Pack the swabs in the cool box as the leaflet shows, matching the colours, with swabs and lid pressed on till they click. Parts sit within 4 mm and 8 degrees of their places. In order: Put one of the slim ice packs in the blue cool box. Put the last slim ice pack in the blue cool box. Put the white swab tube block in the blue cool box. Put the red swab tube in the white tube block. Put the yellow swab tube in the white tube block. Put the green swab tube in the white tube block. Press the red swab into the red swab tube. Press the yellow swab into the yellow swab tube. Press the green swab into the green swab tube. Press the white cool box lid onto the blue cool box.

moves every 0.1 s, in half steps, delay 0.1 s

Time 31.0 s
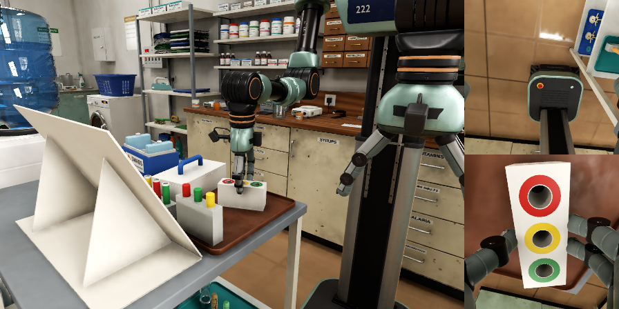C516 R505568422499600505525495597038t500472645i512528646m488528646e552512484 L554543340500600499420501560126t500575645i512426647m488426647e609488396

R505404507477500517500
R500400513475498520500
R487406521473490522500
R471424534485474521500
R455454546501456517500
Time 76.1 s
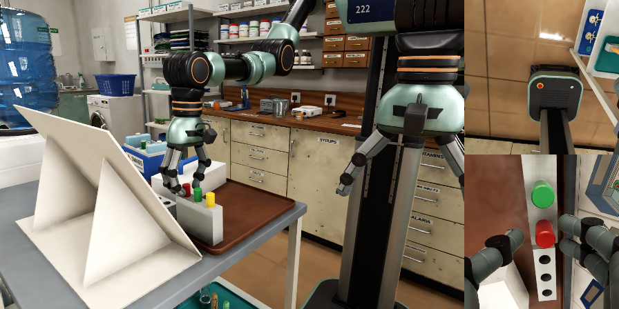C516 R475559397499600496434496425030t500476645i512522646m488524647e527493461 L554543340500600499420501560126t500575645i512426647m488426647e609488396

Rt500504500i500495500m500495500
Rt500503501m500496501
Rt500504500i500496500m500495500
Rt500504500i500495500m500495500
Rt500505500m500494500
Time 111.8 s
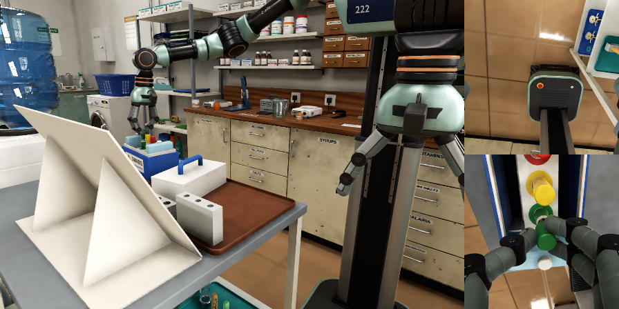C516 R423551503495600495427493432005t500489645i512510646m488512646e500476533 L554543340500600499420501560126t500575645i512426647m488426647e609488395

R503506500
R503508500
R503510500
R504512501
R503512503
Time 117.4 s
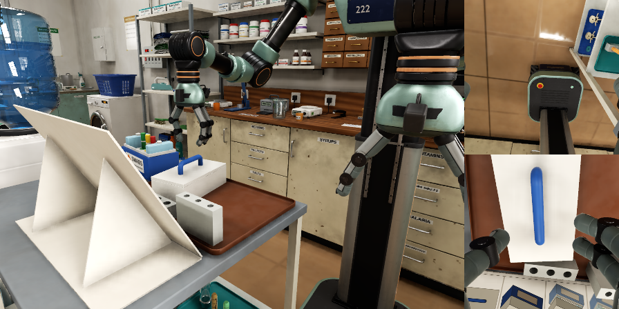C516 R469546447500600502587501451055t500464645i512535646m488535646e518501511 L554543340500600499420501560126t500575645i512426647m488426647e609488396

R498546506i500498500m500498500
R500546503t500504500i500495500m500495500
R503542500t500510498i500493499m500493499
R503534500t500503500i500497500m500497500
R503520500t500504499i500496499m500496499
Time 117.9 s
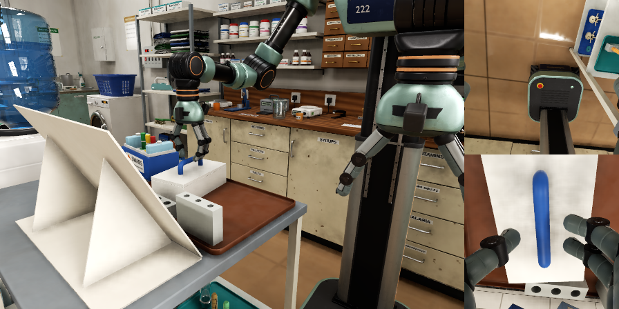C516 R468558448500600503587501451035t500474645i512526646m488526646e521503509 L554543340500600499420501560126t500575645i512426647m488426647e609488396

Rt500510497i500491498m500491498
Rt500502500i500498500m500498500
Rt500506499i500495499m500496499
Rt500500503i500498502m500498502
Rt500501502i500498501
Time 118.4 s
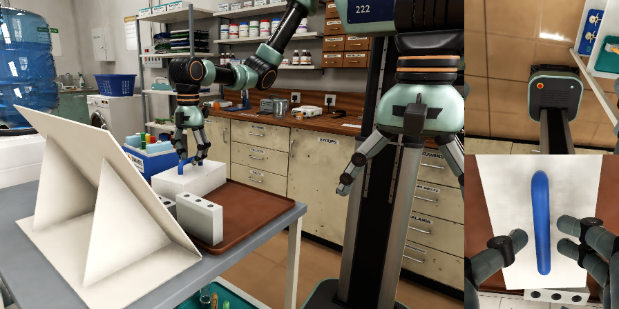C516 R468560448500600502587502451024t500480644i512521645m488521645e522504509 L554543340500600499420501560126t500575645i512426647m488426647e609488396

Rt500501501i500498501
Rt500504500i500495500m500495500
Rt500505500m500494500
Ri500495500
Rt500504500i500495500m500495500
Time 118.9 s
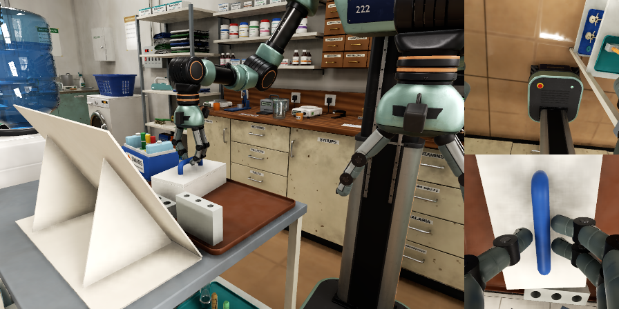C516 R468560448500600502587502451015t500484645i512516646m488515647e522504509 L554543340500600499420501560126t500575645i512426647m488426647e609488396

Rt500505500i500495500m500499500
Rt500502499i500499499m500498499
Rt500510496i500493497m500491497
Rt500517491i500487494m500485494
Rt500521489i500483493m500482492
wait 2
R503466500t500520490
R503434497i500484493
R503404497
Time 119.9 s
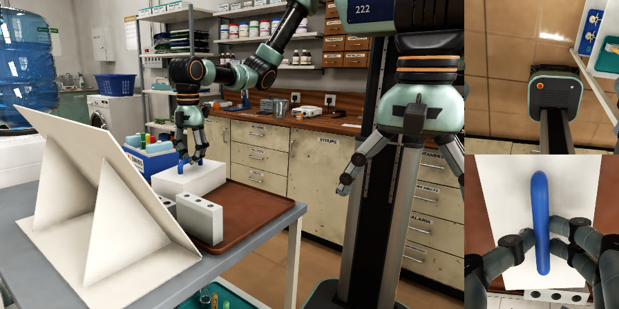C516 R468558448500600503587502450008t500487645i512513646m488512646e521504509 L554543340500600499420501560126t500575645i512426647m488426647e609488396

R502396501500502500500
R495400515500508500500
R488412529498518499500
R480436546498538499500
R473460556501558498500
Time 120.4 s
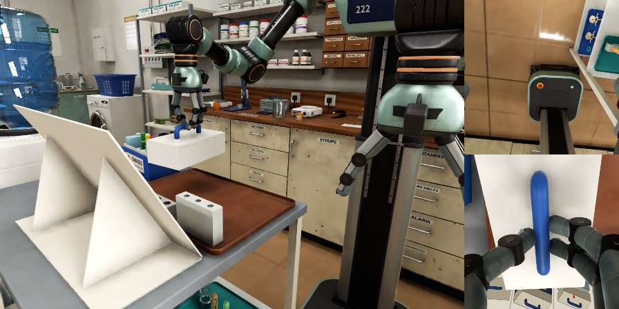C516 R467534450499600502584502445008t500487645i512513646m488512646e512496515 L554543340500600499420501560126t500575645i512426647m488426647e609488396

R467478564501566498500
R463482568500568500500
R463484565499568502500
R460482566500570500500
R456482565498568499500
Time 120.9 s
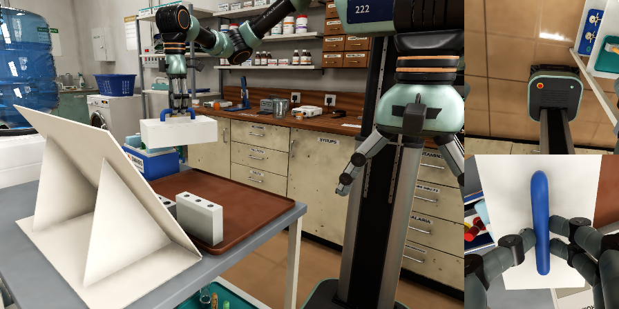C516 R457527467501600502540502408008t500487645i512513646m488512646e502480533 L553543340500600499420501560126t500575645i512426647m488426647e609488395

R451484564500568500500
R449486559500566500500
R448488555500568500500
R443486554499568502500
R444486550499566502500
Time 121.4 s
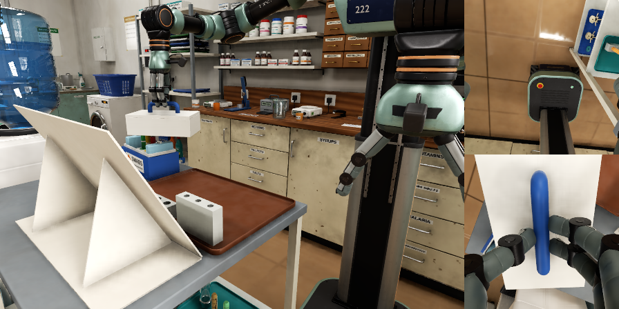C516 R444524484503600501478501402008t500487645i512513646m488512646e497463542 L554543340500600499420501560126t500575645i512426647m488426647e609488395

R444486550502566501500
R449490548502566501500
R463508537500548500500
R481524523500526500500
R495522509
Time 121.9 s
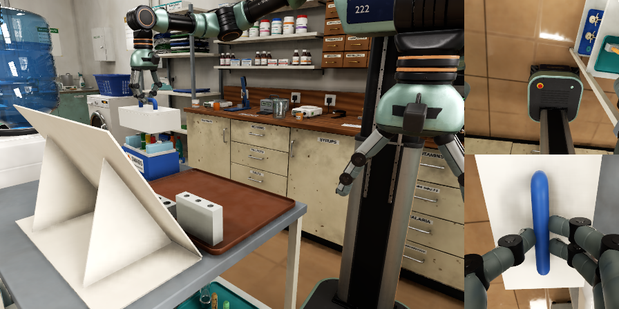C516 R430524495502600499430501429008t500487645i512513646m488512646e496463539 L553543340500600499420501560126t500575645i512426647m488426647e609488395

R502506504502502501500
hold
hold
hold
R503504500500498503500
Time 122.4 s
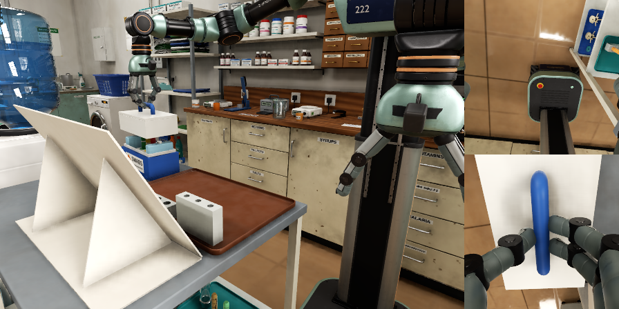C516 R429527496503600500427502432008t500487645i512513646m488512646e496465537 L554543340500600499420501560126t500575645i512426647m488426647e610488395

R504516498
R506530500
R506538500
R506540500
R503536500
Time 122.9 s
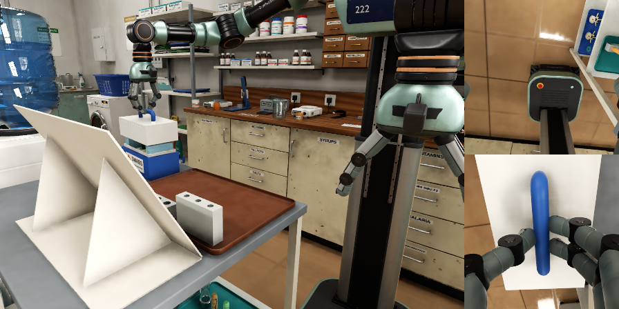C516 R429533496502600500427501432008t500487645i512513646m488512646e497469536 L554543340500600499420501560126t500575645i512426647m488426647e610488395

R503526500
R503518500
R504514501
R504512501
hold
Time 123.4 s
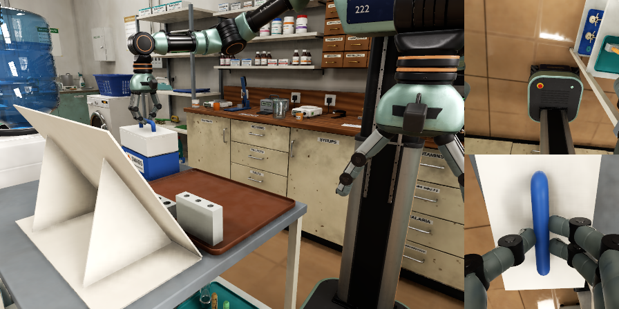C516 R428541496502600500427501431008t500487645i512513646m488512646e498474533 L554543340500600499420501560126t500575645i512426647m488426647e610488395

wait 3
R504500498t500510496i500491497m500491497
Rt500501500i500499500m500499500
Rt500499500i500502500m500502500
Rt500498500i500503500m500503500
Rt500497500i500504500m500504500
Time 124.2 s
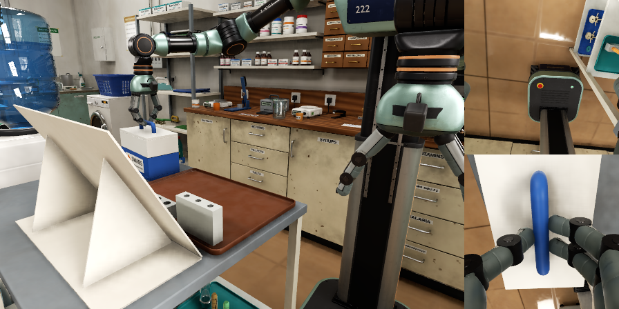C516 R428542496501600500427501432011t500486645i512514646m488513647e499475532 L554543340500600499420501560126t500575645i512426647m488426647e609488395

Rm500503500
Rt500498500i500502500
hold
Rm500501500
Rt500499500i500501500m500501500
R504502501t500499500
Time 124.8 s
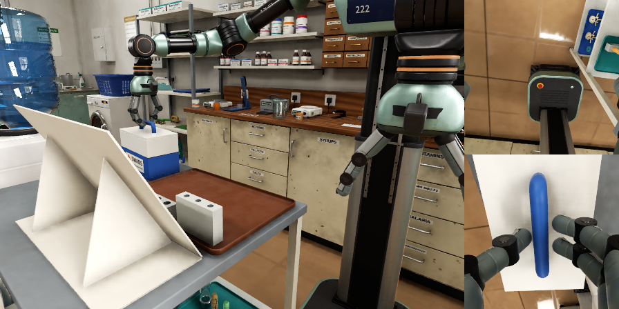C516 R428542496502600500427501431018t500482645i512517646m488517647e499475532 L554543340500600499420501560126t500575645i512426647m488426647e610488395

R504514501m500501500
R506522500t500499500
R506526500
R504524501
R502526501
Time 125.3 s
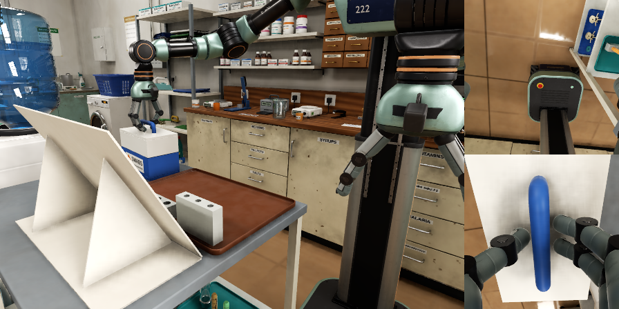C516 R429546496502600500427501431020t500481645i512518646m488518646e499477530 L554542340500600499420501560126t500575645i512426647m488426647e609488395

R502534501498500499500
R502540501t500499501
R502544501t500501500i500499500m500499500
Rt500504499i500497499m500496499
R503536503t500508498i500494499m500494499
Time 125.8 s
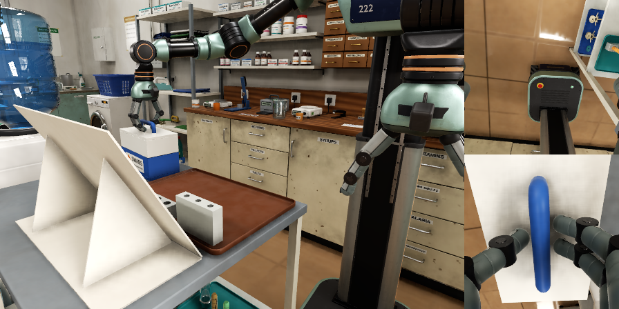C516 R429547496501600500427500431020t500480644i512518645m488518646e499478527 L555542340500600499420500560126t500575645i512426647m488426647e609487395

R503520503t500512497i500491498m500491498
R503504503t500515496i500490497m500489497
R505488504i500493498
R508472506t500490504i500508503m500506503
R506464502t500486505i500510504
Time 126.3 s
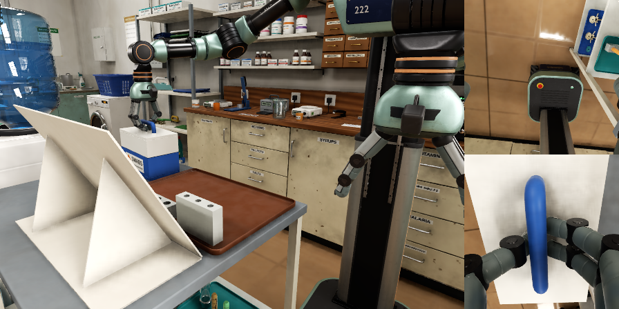C516 R428547496502600499427501431000t500491641i512508643m488508643e499477530 L553543340500600499420501560126t500575645i512426647m488426647e609488395

R507468501t500486504i500509503m500509503
Rt500493502
Rt500501500
Rt500506499i500496500m500496500
Rt500507499i500495500m500495500
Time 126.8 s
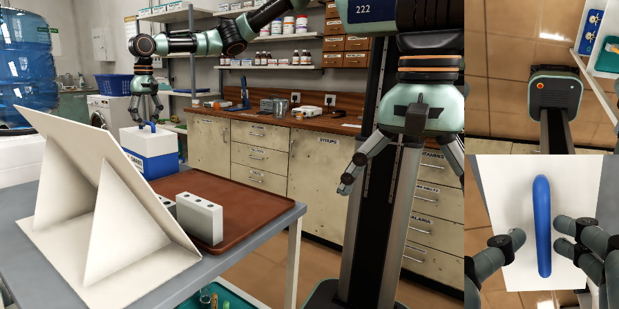C516 R429542496502600499427501431023t500478646i512518647m488518646e499475532 L554543340500600499420501560126t500575645i512426647m488426647e610488395

Rt500506499
Rt500505500i500495500m500495500
Rt500505500i500495500m500495500
Ri500499500m500500499
Rt500504498i500496498m500496498
Rt500512494i500489495m500489495
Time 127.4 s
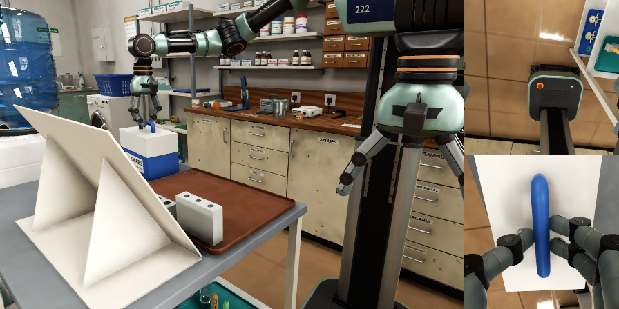C516 R428542496502600499427501431011t500486646i512514647m488514647e499475532 L554543340500600499420501560126t500575645i512426647m488426647e610488395

Rt500519490i500483492m500482493
Rt500520489i500482492m500482492
R504494501t500520490
R504488501
R504482501
hold
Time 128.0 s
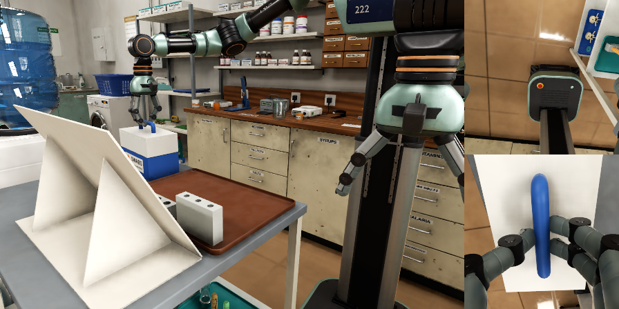C516 R428542496502600499427501431008t500487645i512513646m488513646e499475532 L553543340500600499420501560126t500575645i512426647m488426647e610488395

hold
hold
hold
hold
hold
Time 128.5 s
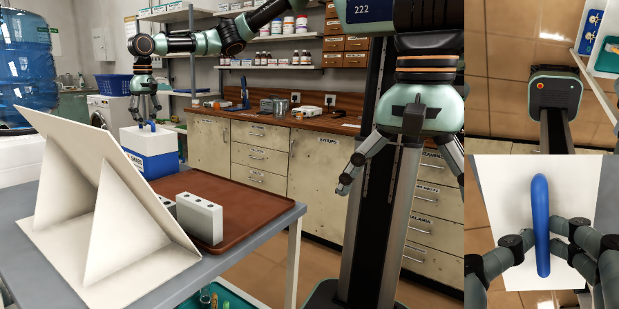C516 R428542496502600499427501431008t500487645i512513646m488513646e498474533 L553543340500600499420501560126t500575645i512426647m488426647e610488395

R504488501
R504490501
R504496501
R507500501t500513494i500488496m500489496
R507498501t500503499i500497499m500497499
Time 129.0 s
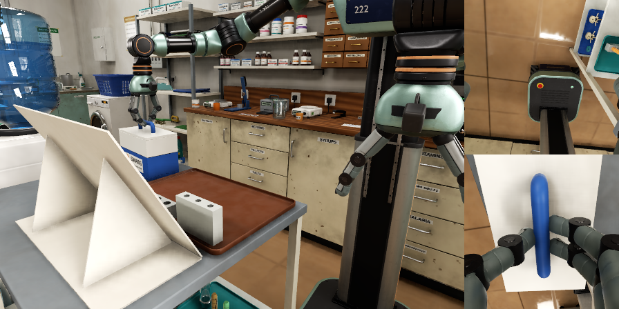C516 R428542496502600499427501431008t500487645i512513646m488513646e499474532 L553543340500600499420501560126t500575645i512426647m488426647e610488395

Rt500499500i500501500m500501500
Rt500497500i500502500m500502500
Rt500497500i500503500m500503500
Rt500495500i500505500m500505500
Rt500487500i500513499m500513499
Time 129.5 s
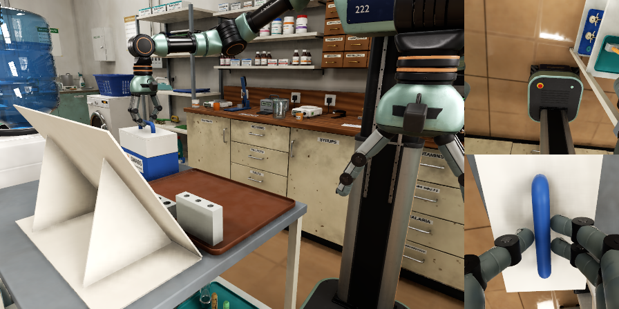C516 R428542496502600499427501431015t500484645i512516647m488516647e499475532 L554543340500600499420501560126t500575645i512426647m488426647e610488395

hold
Rt500491500m500509500
Ri500504500
R504488501
R503466500
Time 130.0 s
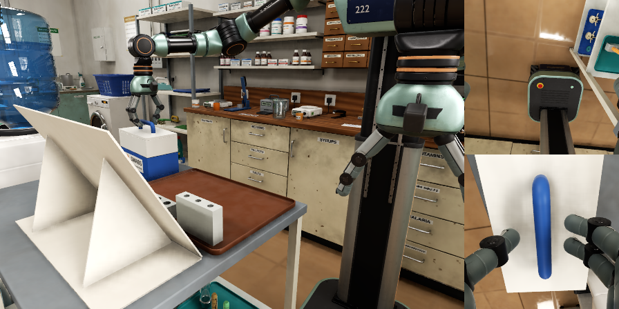C516 R428542496502600499427501431039t500472645i512528646m488528647e499475532 L554543340500600499420501560126t500575645i512426647m488426647e609488395

R503440500t500493500i500506500m500506500
R504418501t500485500i500514500m500514500
R506410502i500514500m500514500
R506422502t500490500
R506444502
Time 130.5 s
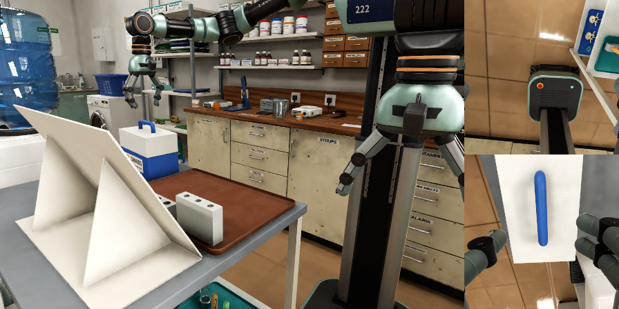C516 R428525496502600499427501431064t500459645i512540646m488540647e496466537 L554543340500600499420501560126t500575645i512426647m488426647e609488395

R505470504
hold
R504498501
hold
hold
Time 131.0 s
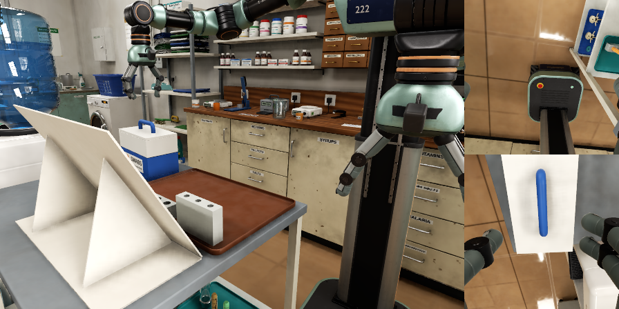C516 R428520496502600499427501431069t500456645i512542646m488542647e495461539 L554543340500600499420501560126t500575645i512426647m488426647e609488395

hold
hold
hold
hold
hold
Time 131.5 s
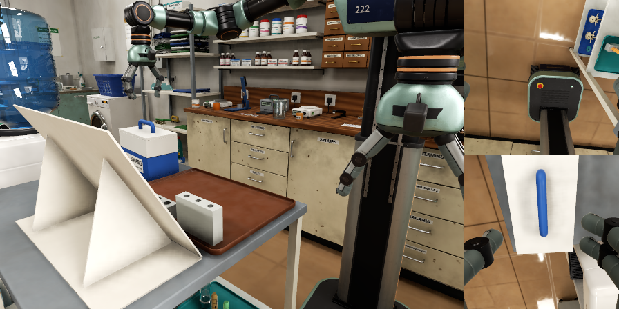C516 R428520496502600499427501431069t500456645i512542646m488542647e495461539 L554543340500600499420501560126t500575645i512426647m488426647e610488395

hold
hold
hold
hold
hold
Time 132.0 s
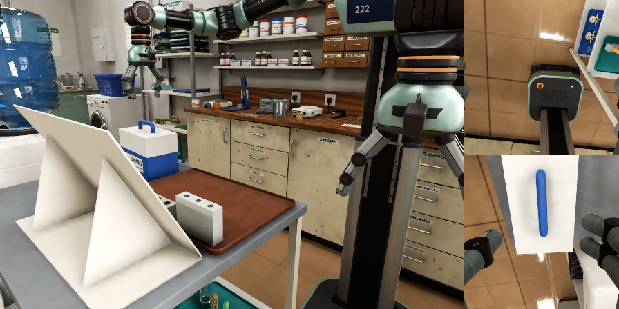C516 R428520496502600499427501431069t500456645i512542646m488542647e495461539 L554543340500600499420501560126t500575645i512426647m488426647e610488395

done
